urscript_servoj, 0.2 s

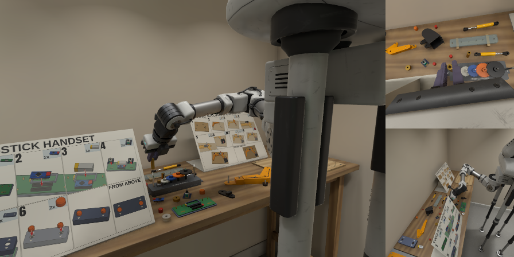R joints 34 102 -86 134 -121 87 94, 674 213 143, 67 9 -74, 15 -99 1, 13. Torso joints 619. Base. Camera -88 438 379, 87 -46 -17, -47 -88 -3
servoj([0.5954, 1.7801, -1.5040, 2.3355, -2.1127, 1.5175, 1.6465])
rq_move(225)
set_torso([0.619])
set_base([0.000, 0.000, 0.0000])

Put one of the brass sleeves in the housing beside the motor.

servoj([0.5870, 1.7763, -1.5131, 2.3344, -2.1139, 1.5259, 1.6610])
rq_move(255)
